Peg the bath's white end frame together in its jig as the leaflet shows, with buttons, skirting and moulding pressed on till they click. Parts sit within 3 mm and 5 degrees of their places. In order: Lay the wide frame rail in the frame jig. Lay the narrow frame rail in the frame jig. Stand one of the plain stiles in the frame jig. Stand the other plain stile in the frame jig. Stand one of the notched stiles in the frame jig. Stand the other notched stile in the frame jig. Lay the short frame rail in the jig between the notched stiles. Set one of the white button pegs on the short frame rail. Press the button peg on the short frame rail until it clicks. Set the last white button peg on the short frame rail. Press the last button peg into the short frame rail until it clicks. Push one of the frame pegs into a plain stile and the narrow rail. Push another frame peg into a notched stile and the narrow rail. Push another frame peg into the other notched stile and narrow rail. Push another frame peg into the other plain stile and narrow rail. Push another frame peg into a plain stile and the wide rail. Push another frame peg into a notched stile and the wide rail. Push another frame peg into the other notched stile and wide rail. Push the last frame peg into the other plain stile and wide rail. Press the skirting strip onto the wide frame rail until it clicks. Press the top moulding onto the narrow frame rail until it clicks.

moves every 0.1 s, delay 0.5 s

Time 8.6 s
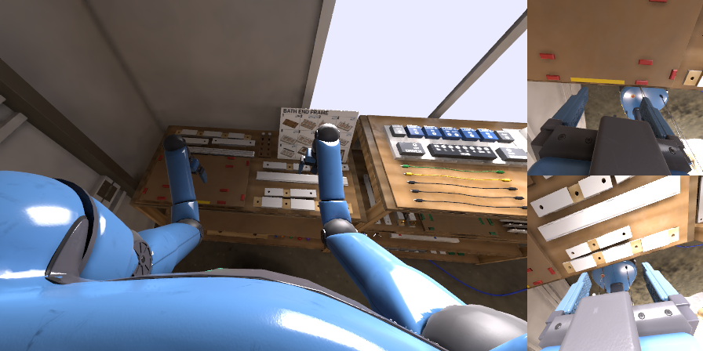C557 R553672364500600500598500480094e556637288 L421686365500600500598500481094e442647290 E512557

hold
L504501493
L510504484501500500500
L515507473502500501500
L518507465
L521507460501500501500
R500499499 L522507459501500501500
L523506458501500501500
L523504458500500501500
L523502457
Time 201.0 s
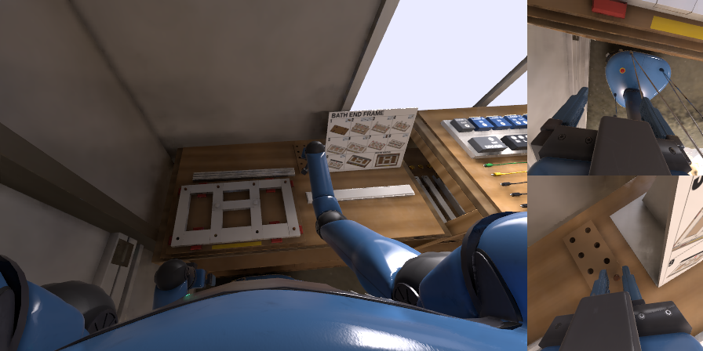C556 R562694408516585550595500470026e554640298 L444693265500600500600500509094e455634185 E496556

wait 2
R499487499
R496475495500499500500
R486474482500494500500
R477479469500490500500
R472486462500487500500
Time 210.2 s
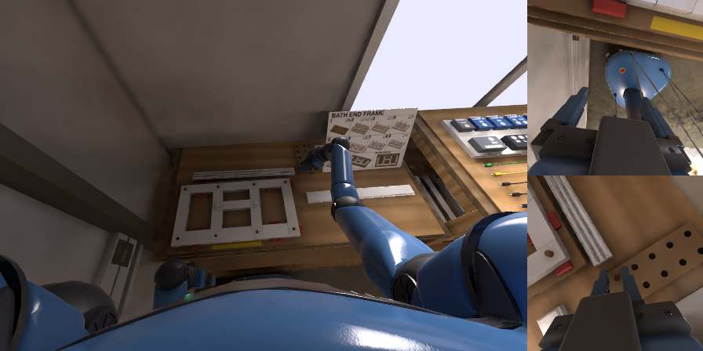C556 R550695395449585516530500595026e565632308 L444693265500600500600500509094e455634185 E496556

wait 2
R499488499
R496476496500499500500
R485473487500495500500
R473476477500491500500
R464482472500489500500
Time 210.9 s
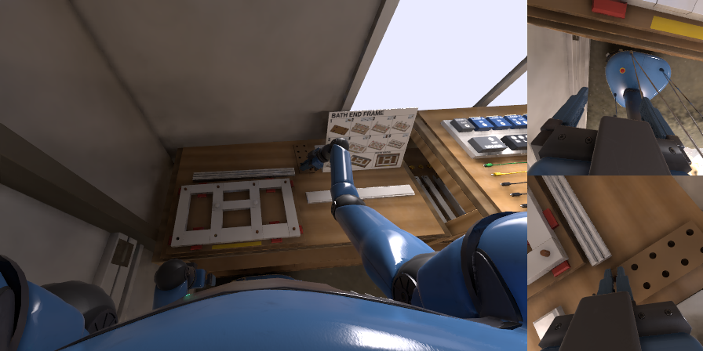C556 R550696396449585516530500595010e565632309 L444693265500600500600500509094e455634185 E496556

R460488469500488500500
R460492468499487501500
R462494468499487501500
R463496467500487500500
R463496465500487500500
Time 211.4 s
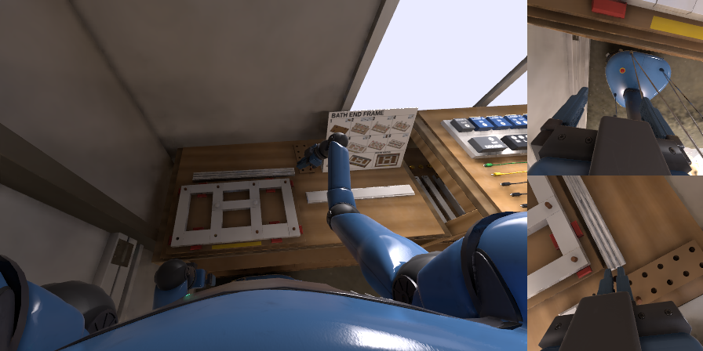C556 R539683387449585511520499598010e561638301 L444693265500600500600500509094e455634186 E496556

R462497465499487501500
R462499466499488501500
R462500466499488500500
R462499465500488500500
R462499465500488501500
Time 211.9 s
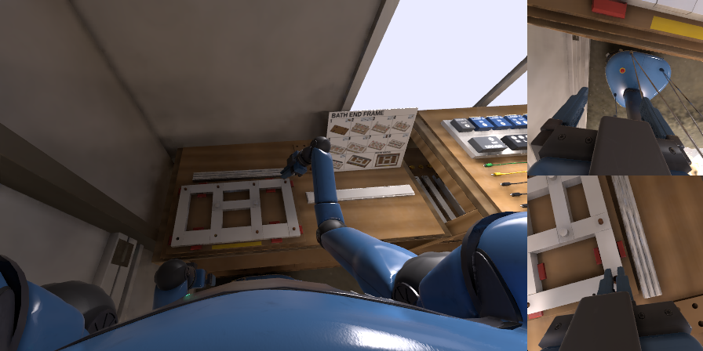C556 R519680369448585499496499600010e553644291 L444693265500600500600500509094e455634185 E496556

R462500466499488501500
R462500467499487500500
R462500467500487500500
R462500466500488501500
R462500465499488501500
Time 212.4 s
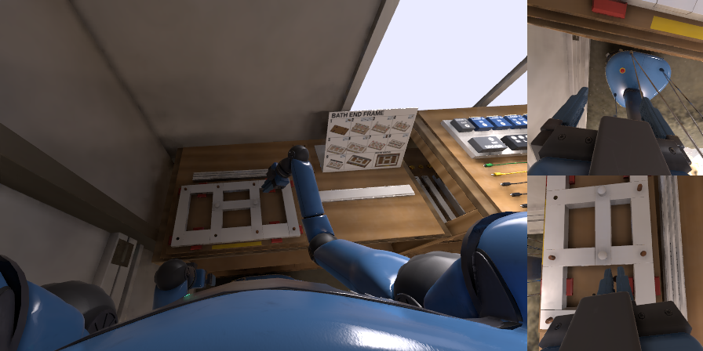C556 R498680349449585486473499596010e547648282 L444693265500600500600500509094e455634185 E496556

R463499465499488500500
R463498465500488500500
R464500466500488500500
R466502467500488500500
R469503470500488501500
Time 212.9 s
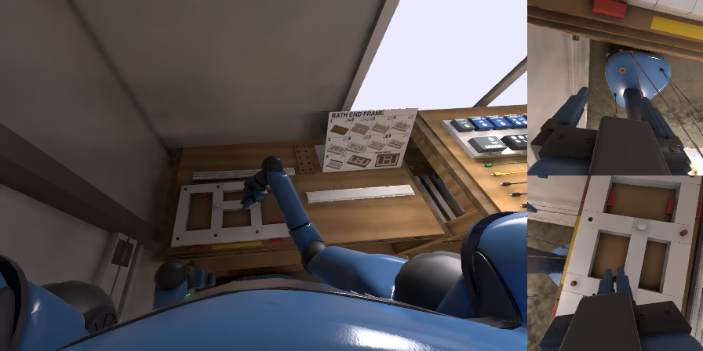C556 R477680330454585474451500587010e541649277 L444693265500600500600500509094e455634185 E496556

R472504474499489501500
R479506480500490501500
R486507486500491500500
R493505492500495500500
hold
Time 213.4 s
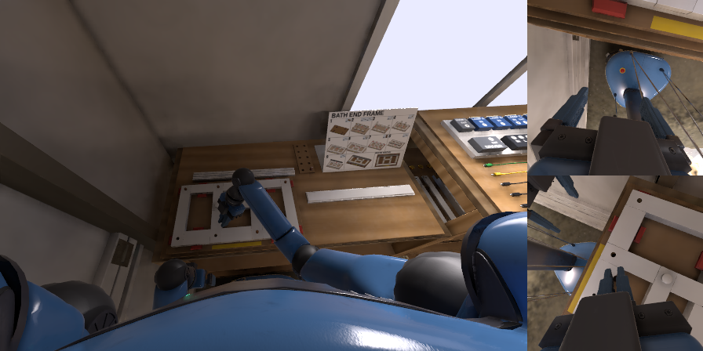C556 R458681312462585464432500573010e533648275 L444693265500600500600500509094e455634185 E496556

hold
hold
hold
R500505502
R500509503
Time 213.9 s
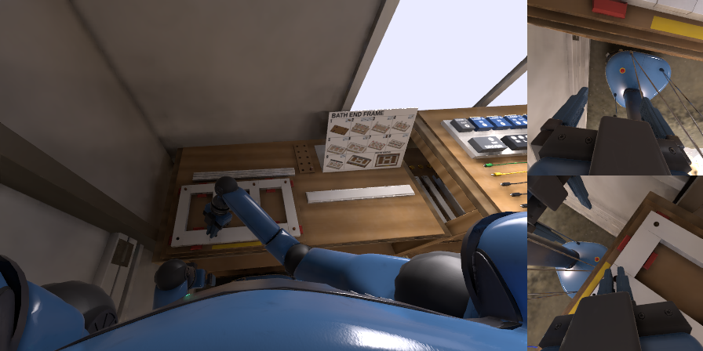C556 R451683305466585459423500564010e529647275 L444693265500600500600500509094e455634185 E496556

R500509502
R501506501
R501505500
R500504500
R500503500
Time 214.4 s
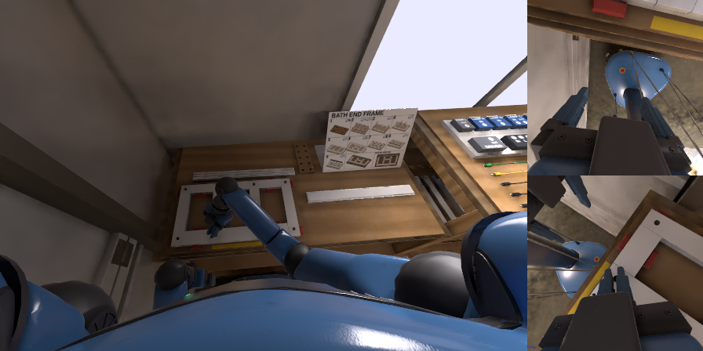C556 R451685305466585459423500564010e529647275 L444693265500600500600500509094e455634185 E496556

hold
hold
hold
R500501500
R500503500
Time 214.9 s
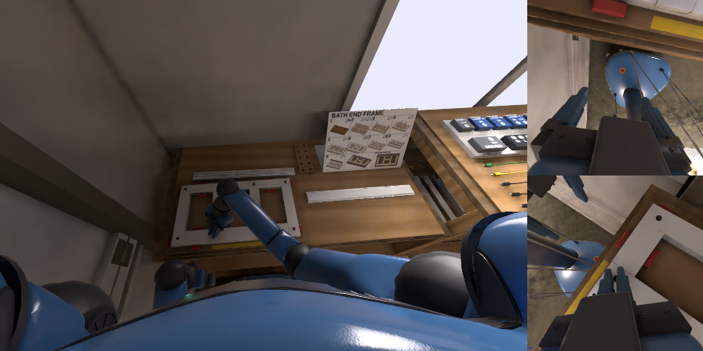C556 R451688306466585460423500564010e529647275 L444693265500600500600500509094e455634186 E496556

R500504500
R500504500
R500504500
R500505500
R500504500
R500503500500500500516
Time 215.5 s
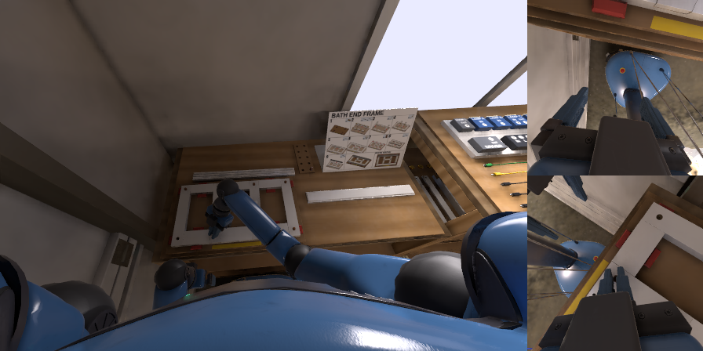C556 R451689306466585460423500564010e529647275 L444693265500600500600500509094e455634185 E496556

hold
hold
hold
hold
hold
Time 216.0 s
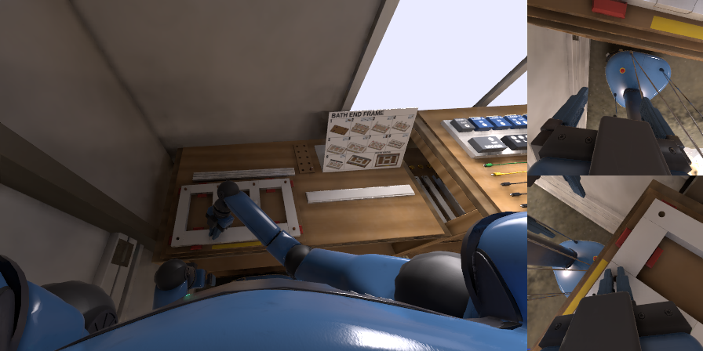C556 R451692305466585460423500564010e529647275 L444693265500600500600500509094e455634185 E496556

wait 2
R503487503500501500500
R507476509500504500500
R518479520499509500500
R530488529499515500500
R536495532500518500500
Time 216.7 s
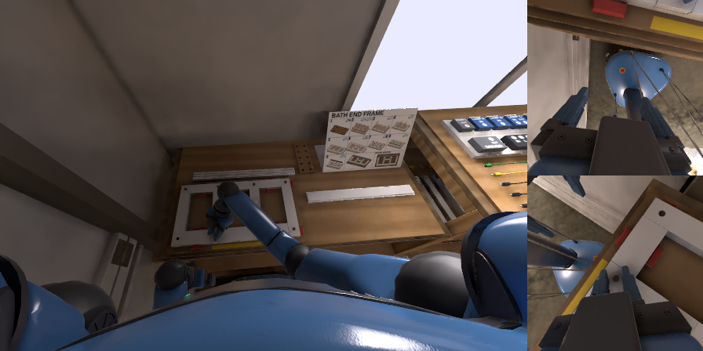C556 R451692305466585460423500564026e529647275 L444693265500600500600500509094e455634185 E496556

R537500531500518500500
R537503531500518499500
R537505531500518499500
R537505531500518500500
R537504531500518500500
